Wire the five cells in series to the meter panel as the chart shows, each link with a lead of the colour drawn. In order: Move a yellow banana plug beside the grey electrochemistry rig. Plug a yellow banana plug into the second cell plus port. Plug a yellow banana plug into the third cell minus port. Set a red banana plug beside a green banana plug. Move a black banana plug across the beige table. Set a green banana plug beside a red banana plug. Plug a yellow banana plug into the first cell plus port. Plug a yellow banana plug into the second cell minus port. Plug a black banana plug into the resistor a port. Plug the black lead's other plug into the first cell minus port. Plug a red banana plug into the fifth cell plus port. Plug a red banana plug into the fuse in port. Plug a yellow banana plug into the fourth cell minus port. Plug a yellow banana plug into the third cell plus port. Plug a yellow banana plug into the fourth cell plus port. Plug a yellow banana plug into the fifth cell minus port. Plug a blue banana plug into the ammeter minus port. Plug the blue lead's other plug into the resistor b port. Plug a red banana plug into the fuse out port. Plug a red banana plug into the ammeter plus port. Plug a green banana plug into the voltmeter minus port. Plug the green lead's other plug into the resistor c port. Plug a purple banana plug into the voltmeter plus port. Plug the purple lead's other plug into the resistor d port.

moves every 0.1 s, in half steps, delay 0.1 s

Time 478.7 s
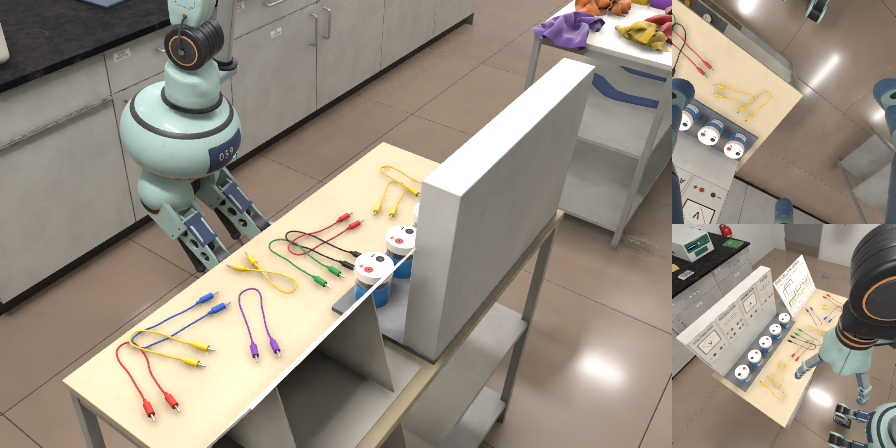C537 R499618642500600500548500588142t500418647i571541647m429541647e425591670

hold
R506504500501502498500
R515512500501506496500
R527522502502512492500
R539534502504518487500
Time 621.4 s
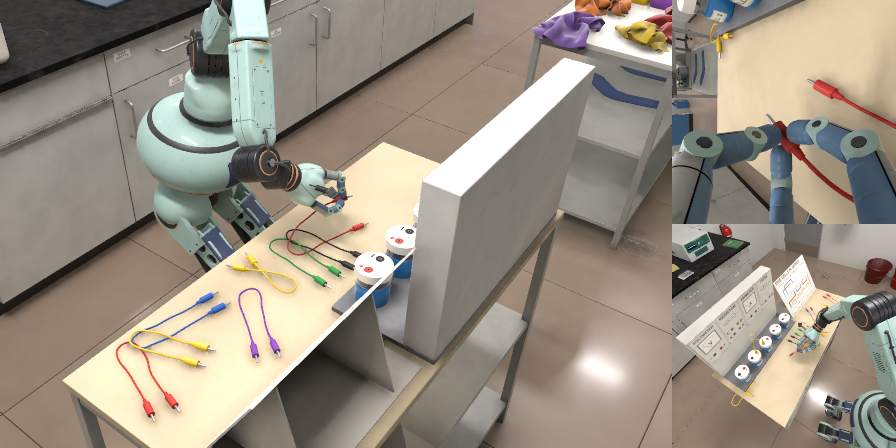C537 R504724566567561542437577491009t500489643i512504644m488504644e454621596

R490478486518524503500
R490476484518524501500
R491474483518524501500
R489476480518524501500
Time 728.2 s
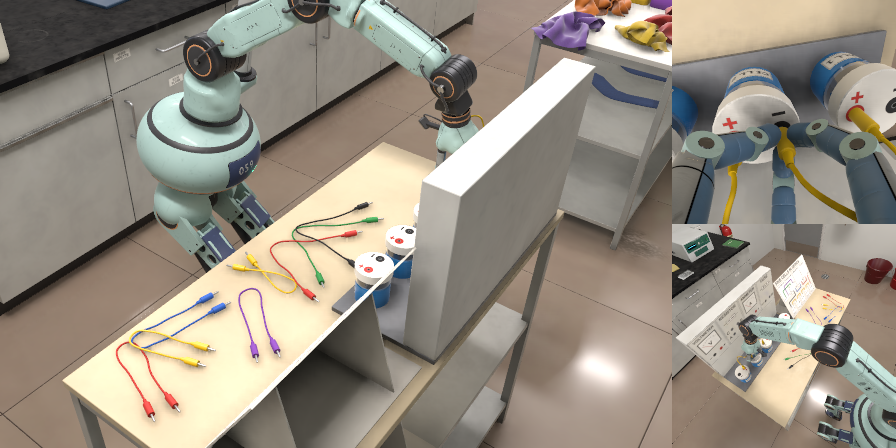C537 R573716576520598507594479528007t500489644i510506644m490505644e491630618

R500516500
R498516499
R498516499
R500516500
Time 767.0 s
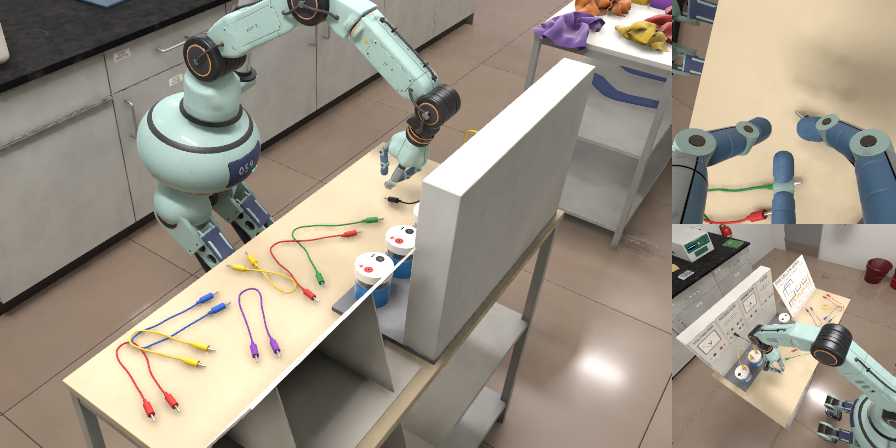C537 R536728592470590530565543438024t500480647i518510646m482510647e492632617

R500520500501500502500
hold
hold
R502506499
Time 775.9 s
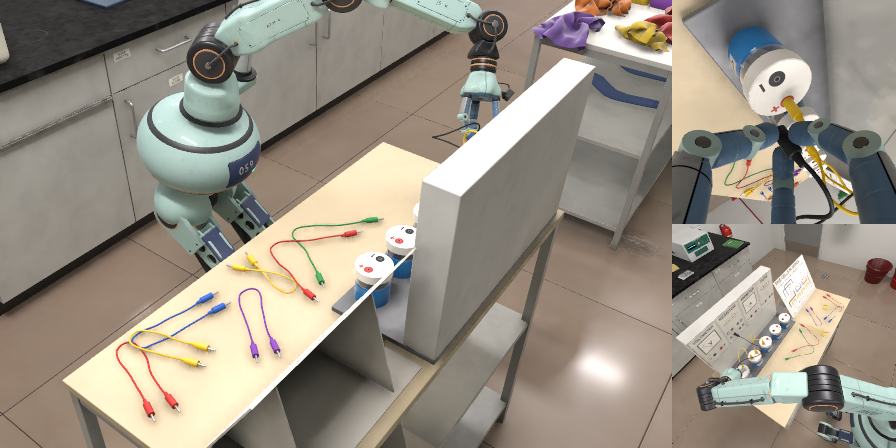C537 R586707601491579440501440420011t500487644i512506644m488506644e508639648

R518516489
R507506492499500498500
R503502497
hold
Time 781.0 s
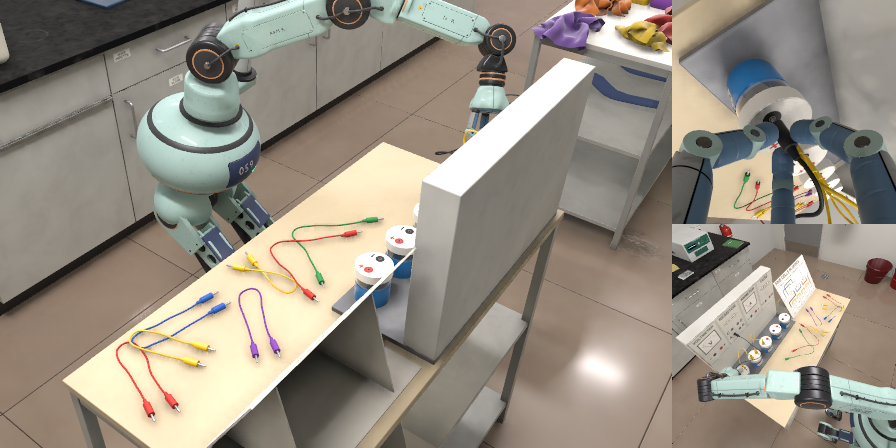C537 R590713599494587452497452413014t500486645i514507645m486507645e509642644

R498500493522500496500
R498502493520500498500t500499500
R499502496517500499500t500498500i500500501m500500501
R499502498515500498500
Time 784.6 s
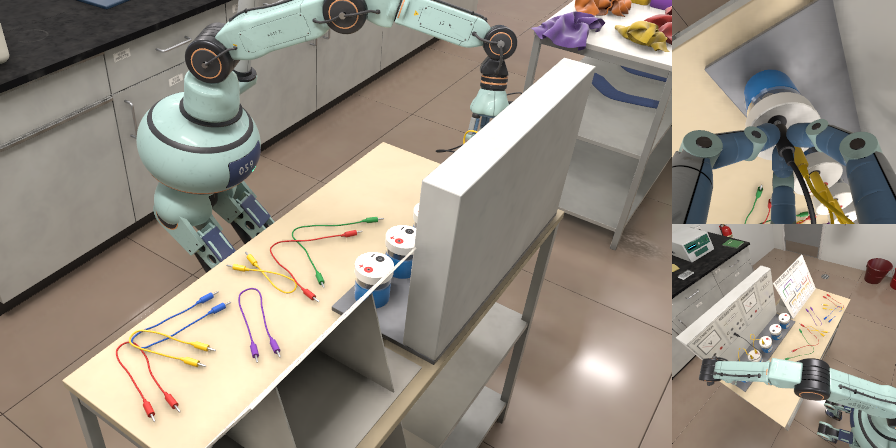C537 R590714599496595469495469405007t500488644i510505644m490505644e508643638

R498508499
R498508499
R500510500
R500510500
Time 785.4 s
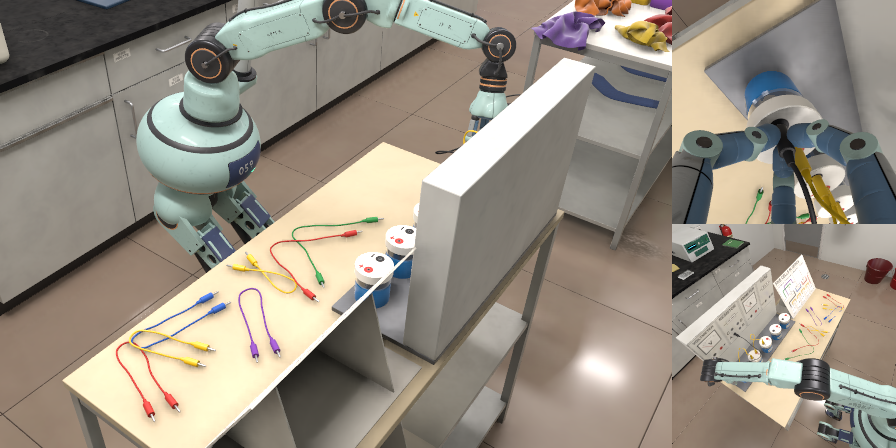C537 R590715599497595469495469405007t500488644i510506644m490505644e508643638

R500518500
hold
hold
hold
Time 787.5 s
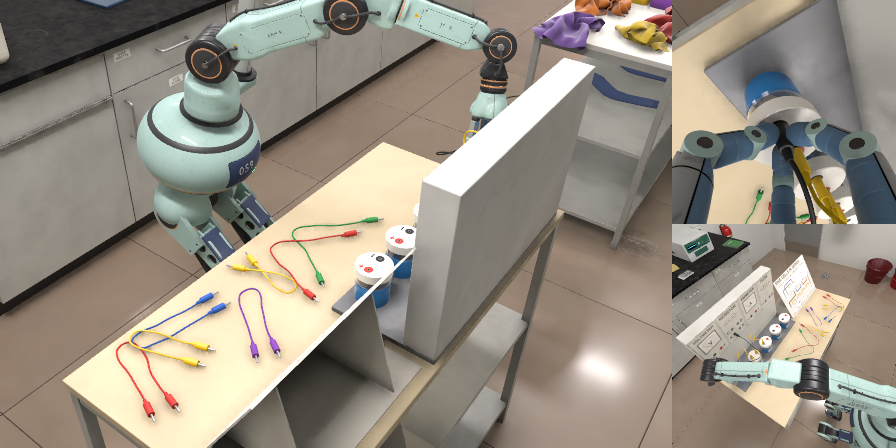C537 R590716599496595469495469405007t500487645i510505644m490505645e508643638

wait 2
Rt500508496i489494494m511495494
Rt500499500i499500500m500499500
Rt500498500i502501500m498501500
Rt500496500i503502500m497502500
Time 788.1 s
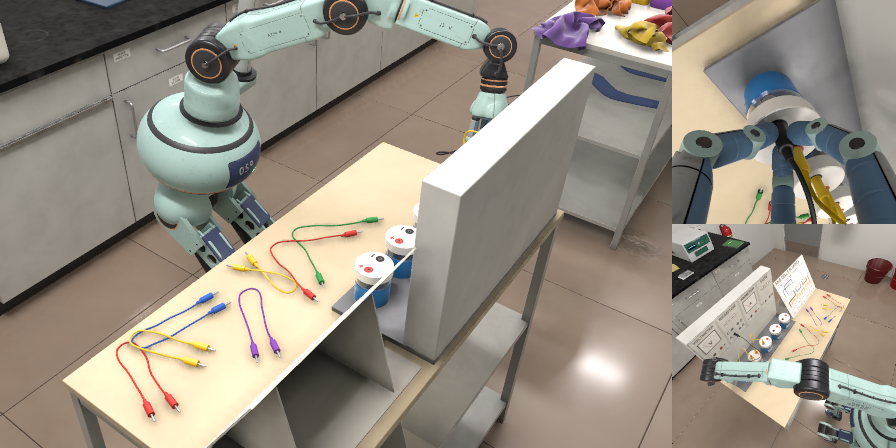C537 R590715598496595469495469405011t500485645i512505645m489505646e508643638

Rt500497499i503502499m497502499
hold
Rt500498501i503502501m496503501
Rt500497501i504503501m496503501
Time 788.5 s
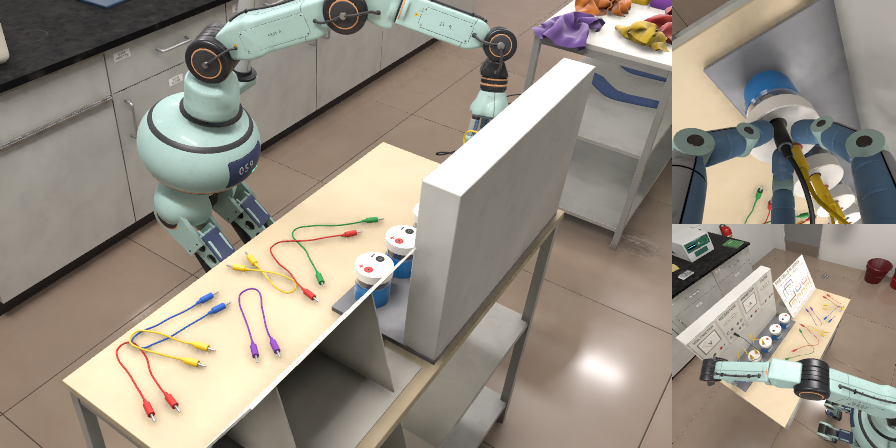C537 R590715599496595469495469405018t500482645i515507645m486507645e508643638

Rt500497502i504503502m496503502
Ri503503501
Rm498502501
Rt500499500
hold
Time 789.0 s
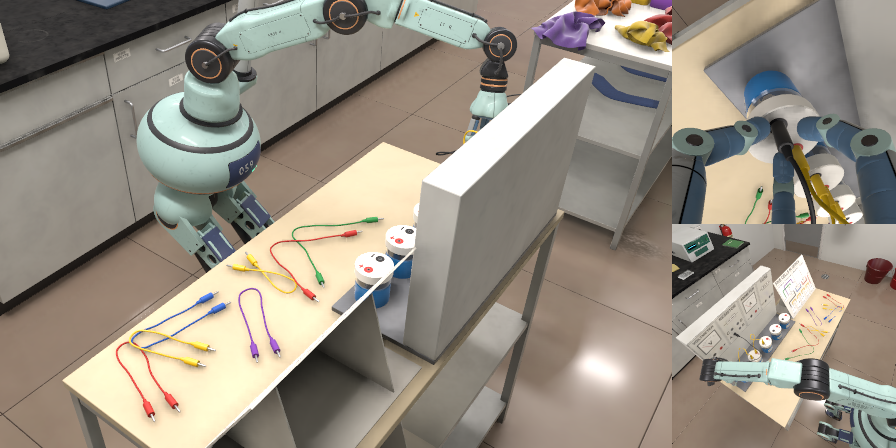C537 R590715599496595469495469405027t500478646i519511646m481511647e508643638

hold
hold
R500502500
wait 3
R503490505501500498500
R505476512501498498500
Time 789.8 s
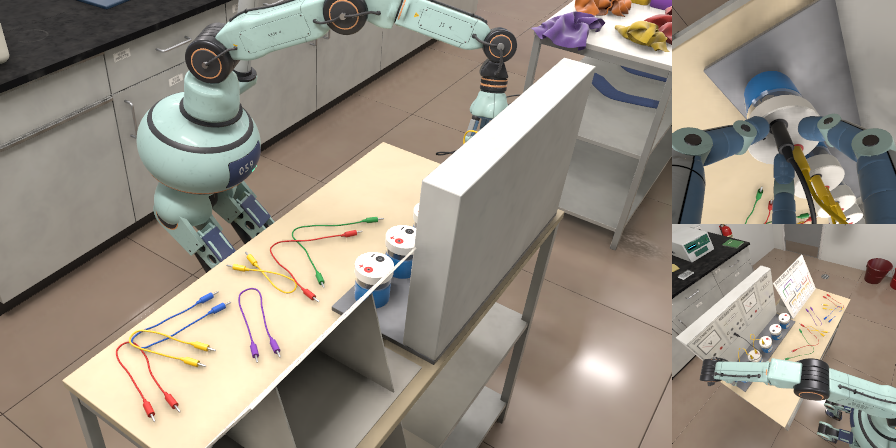C537 R590715599496595469495469405028t500478646i519511646m481511647e508643638

R504454520499496496500
R503438530500494494500
R494434542504494493500
R482440551512494495500
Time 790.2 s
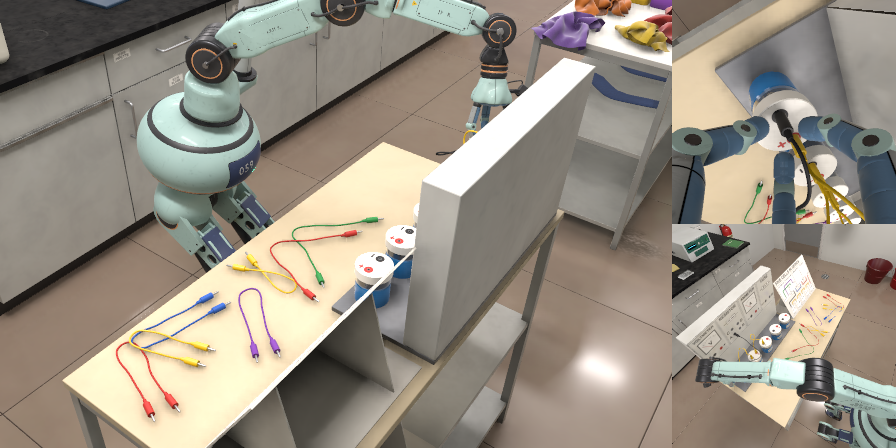C537 R591705604501595469497469405028t500478646i519511646m481511647e504635642

R467450559520494496500
R461466561526496495500
R473482540520498498500
hold
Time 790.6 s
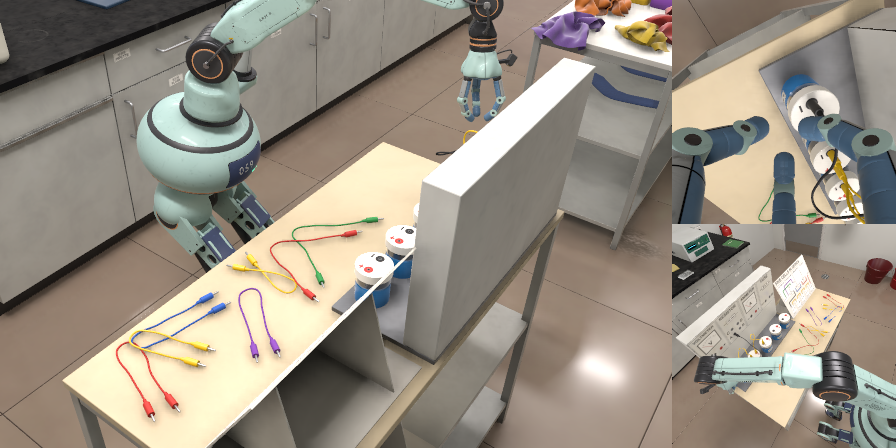C537 R584695617506598483500483401028t500478646i519511646m481511647e496622643

R499502502
hold
R493500502502502501500m501499500
R471500512515504500500t500504499i496498499m505497498
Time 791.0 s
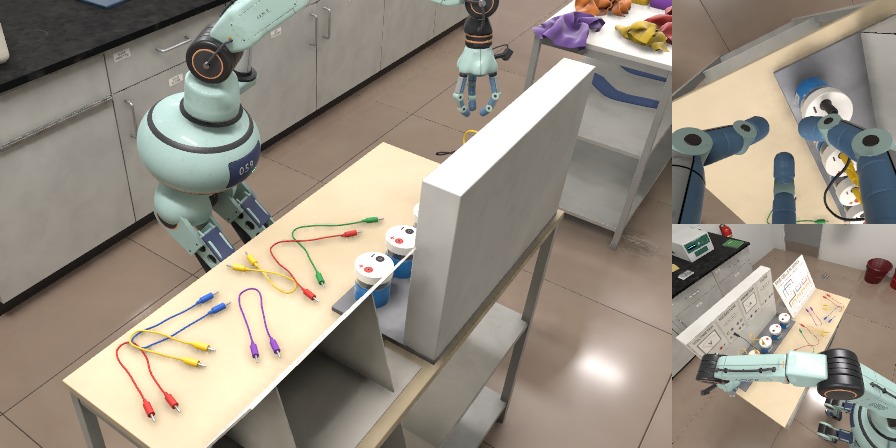C537 R584695618506599485500485401028t500478646i519511646m481511647e495622643

R447500522528506498500t500500501i501500500m501499500
R435498516530510497500t500503499i496498499m505497498
R430498504530514497500t500500501i501500501m498501501
R428504489530520497500i500500501
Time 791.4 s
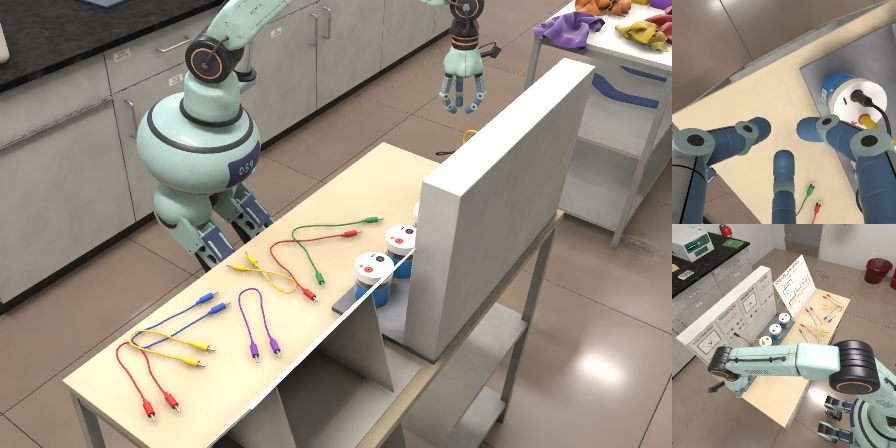C537 R572695621507600503494503400022t500480646i517510646m485509646e484612641

R427506478528522498500
R428504474523524499500
R432504471521526498500
R435504466518528497500
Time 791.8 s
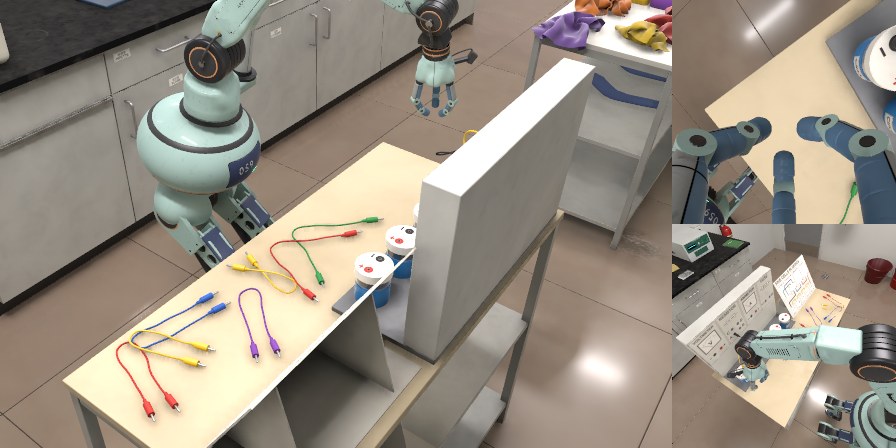C537 R557696618512597520477522405025t500480647i518510647m482510647e474605638

R437504460518530497500
R443506460516530495500
R450508458514530494500
R458508458512530493500
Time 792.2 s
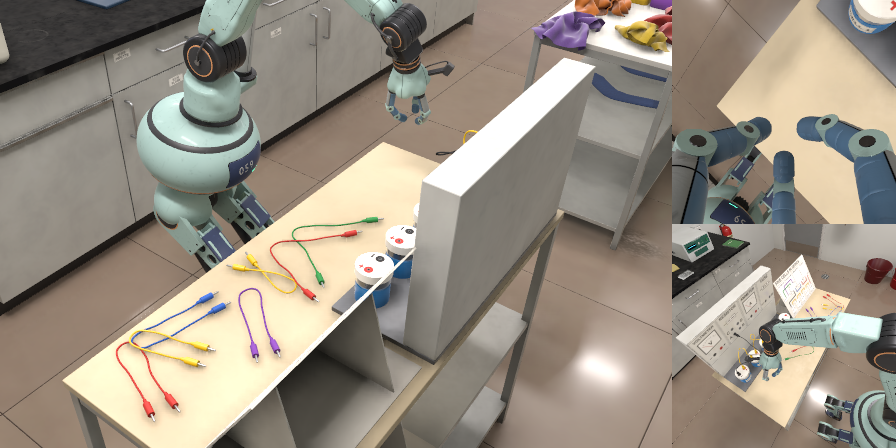C537 R544697610521593528459535416025t500480647i518510647m482510647e465602636

R465510458512530493500
R467512458511530491500
R465512458511530491500
R463512457509530492500
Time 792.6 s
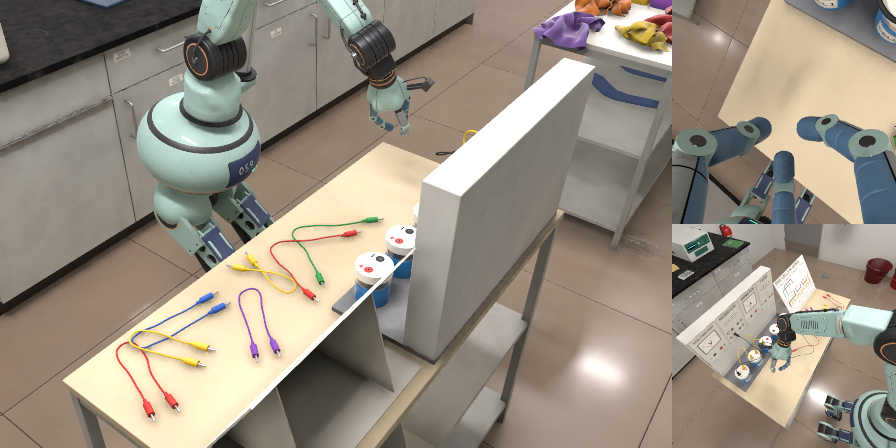C537 R537699600534589531444545431025t500480647i518510647m482510647e461600633

R463514457509530492500
R465512458509532492500
R465510458507532492500
R463512455507532492500
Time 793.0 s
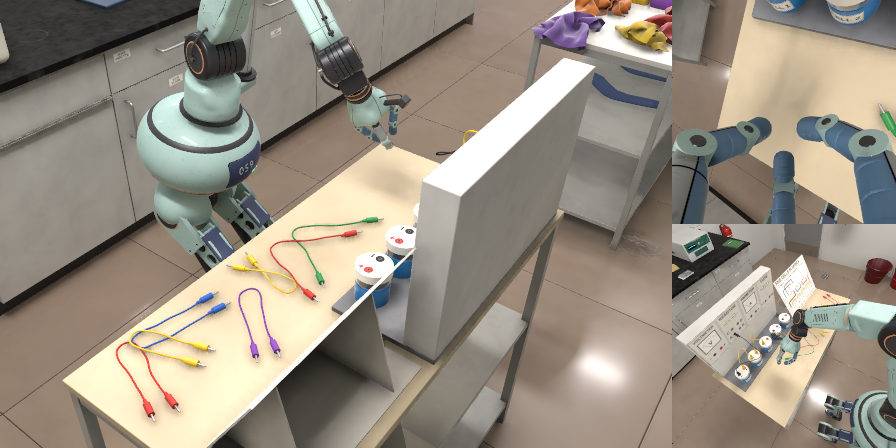C537 R529702591547584527433554449025t500480647i518510647m482510647e457599632

R463516455507532492500
R466516454507532492500
R466516454504532493500
R466516454504534493500
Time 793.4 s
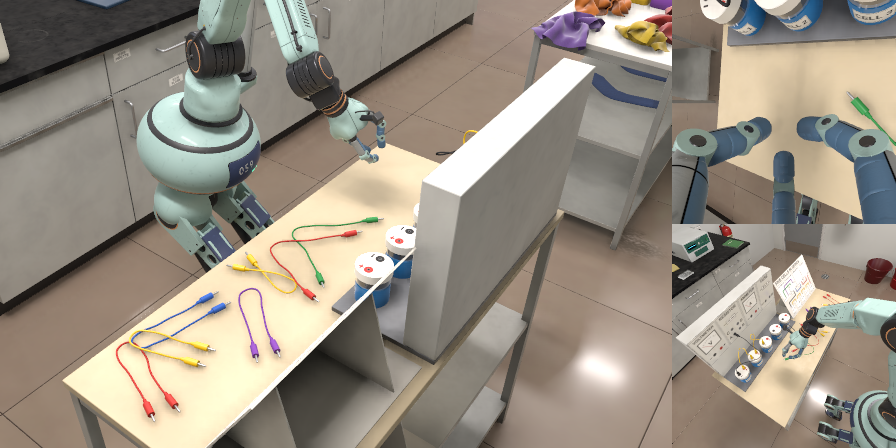C537 R522705581558580519427560469025t500480647i518510647m482510647e455600629

R466518454504534493500
R466518454504532493500
R464518454504534495500
R464516454502534494500
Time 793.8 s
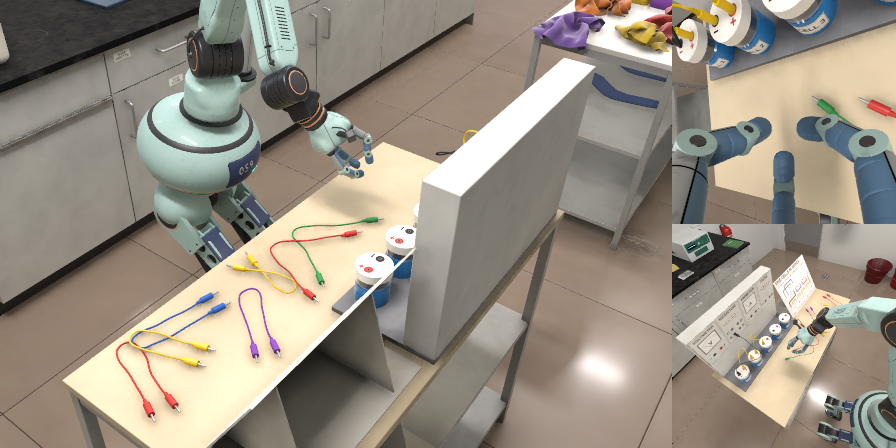C537 R515708571565576506425565490025t500480647i518510647m482510647e453600625

R463516451502534494500
R465518452502534494500
R465518450499534496500
R464516445499534496500
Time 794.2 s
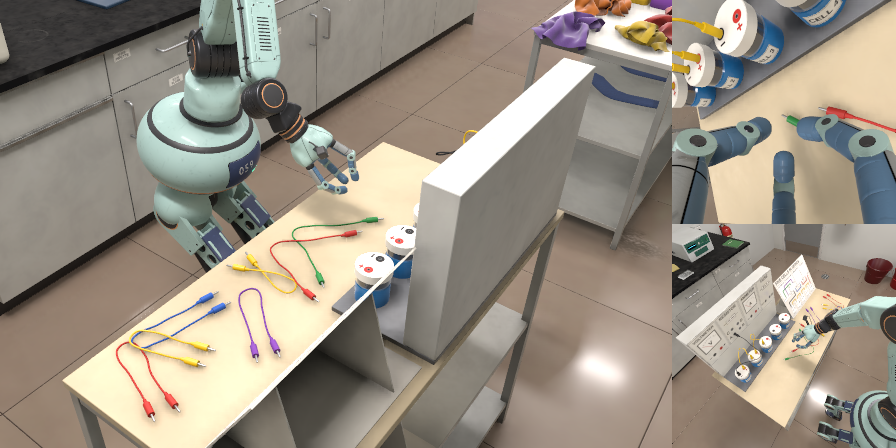C537 R507712559568573490428569510025t500480647i518510647m482510647e451602622

R465516443499532496500
R464514439499534496500
R465512435497534495500
R467516431497534497500
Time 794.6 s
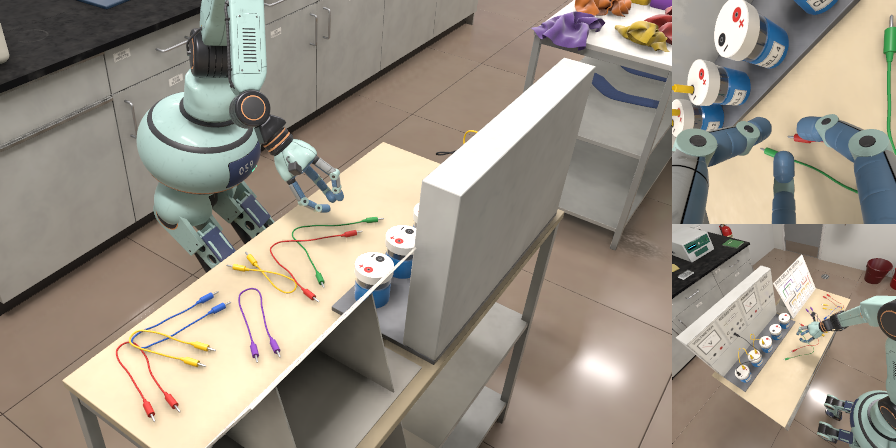C537 R499715546566570474435571527025t500480647i518510647m482510647e450604617

R470522428497534497500
R475524423497534497500
R480528421497534497500
R481532419497532497500
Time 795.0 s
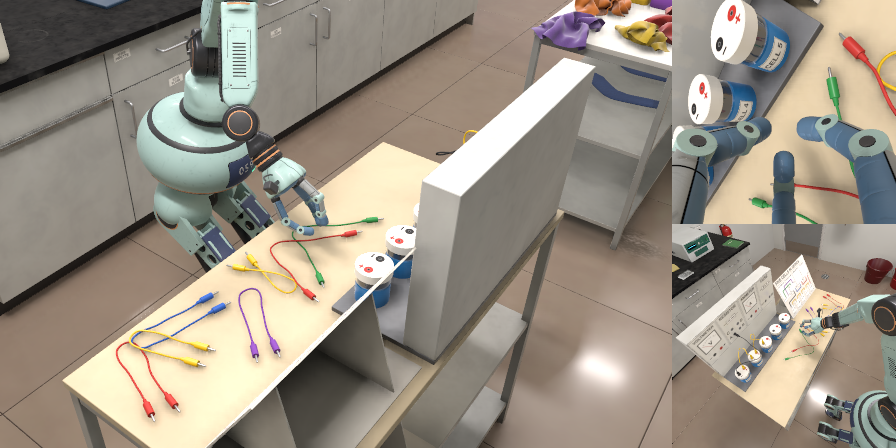C537 R492720530559568457446573541025t500480647i518510647m482510647e450609608

R484536422497528497500
R490540430496518499500
R498542439
R503538455498504499500
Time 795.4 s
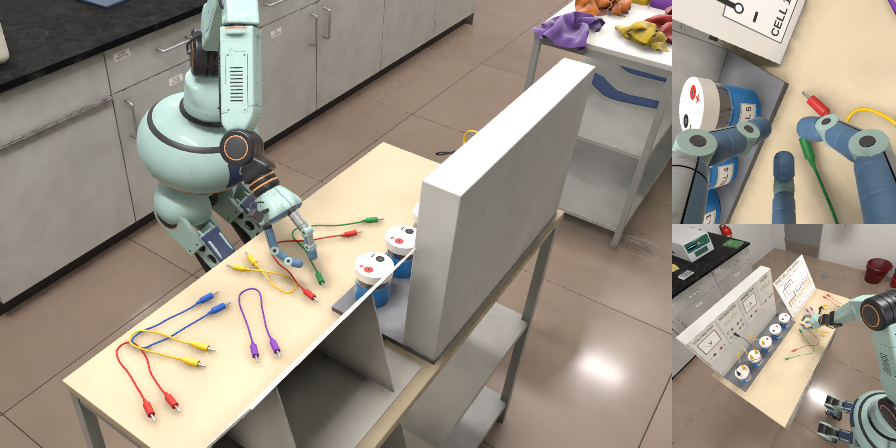C537 R489728513552567447454575548025t500480647i518510647m482510647e452618598

R502528471
R502514488
hold
hold
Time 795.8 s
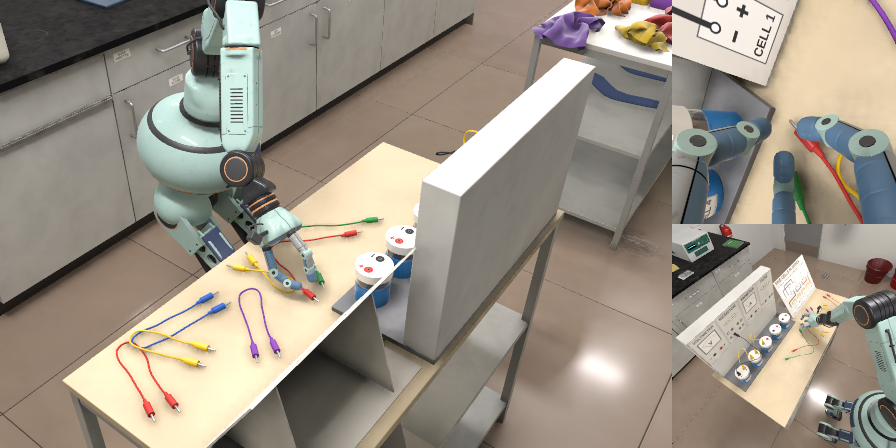C537 R489733508552566446455575549025t500480647i518510647m482510647e452622594

R502508501499500502500
R503516503
R505520504
R505520504
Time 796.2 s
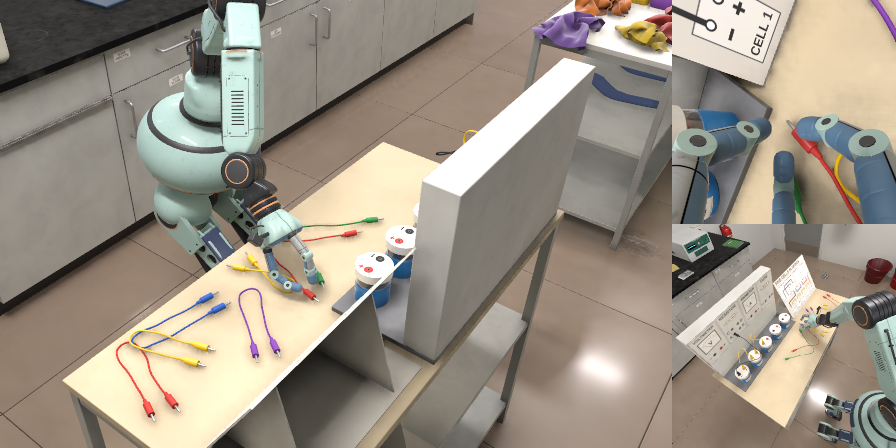C537 R489735508551566446454575548025t500480647i518510647m482510647e453624593

R501516502
R499512502
R500512500
R500512500
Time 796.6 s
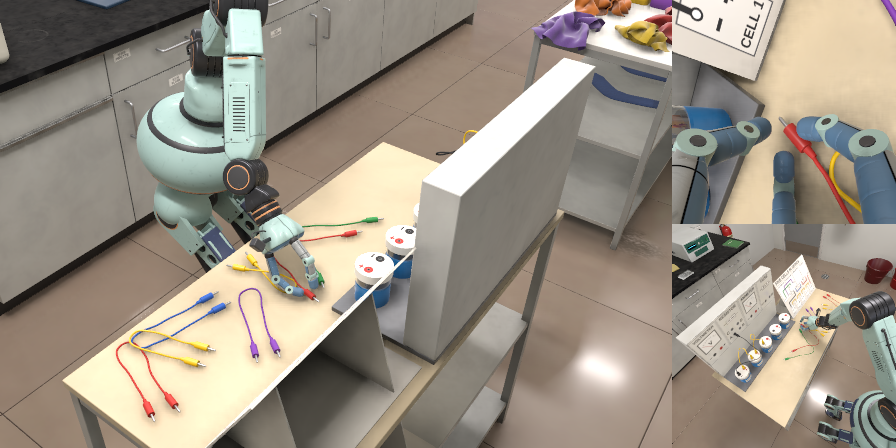C537 R490739509551566446454575548025t500480647i518510647m482510647e454625592

R500510500
R500510500
R500508500
R500506500
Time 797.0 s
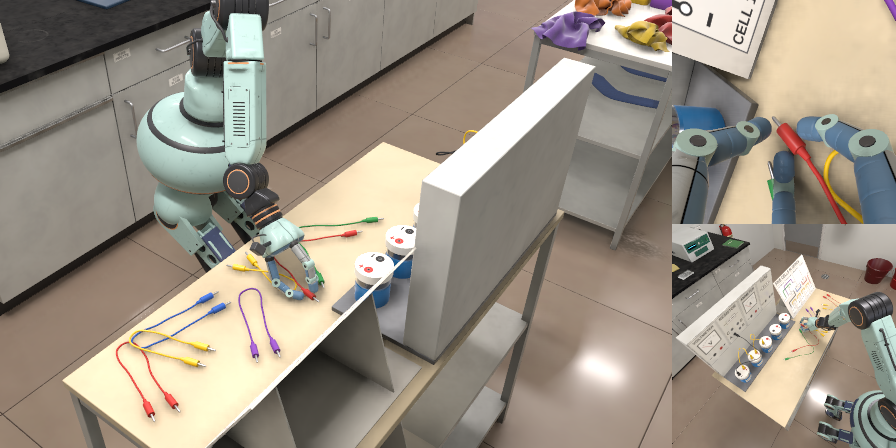C537 R490741509551566445454575548024t500480647i518509647m482510647e454627591

R500506500499500502500m500501500
R500508500i500502500m500502500
R500508500
R500508500i500504501m500504501
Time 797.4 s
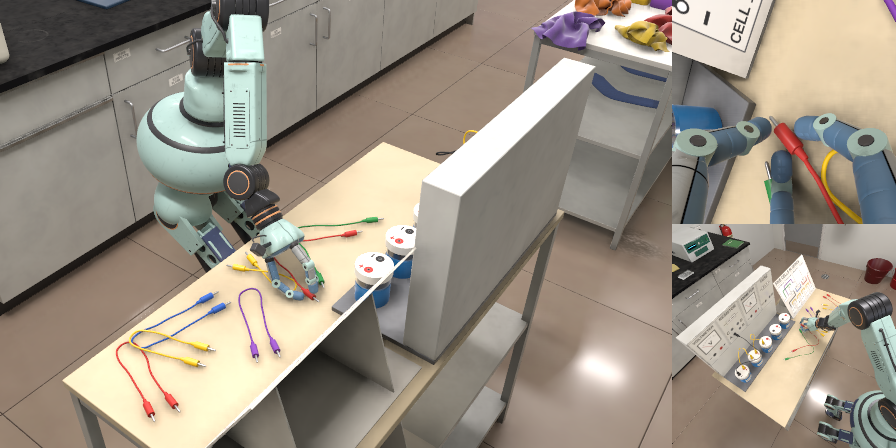C537 R490741509551566445454575548023t500480647i518507646m482507646e454627591

hold
Ri500506501m500506501
Rm500507502
Ri501507501
Rm500508502
Ri500508502
Rt500503499i497503501m502504501
Rt500505498i496501499m504501499
R501510498t500508497i492498497m509498497
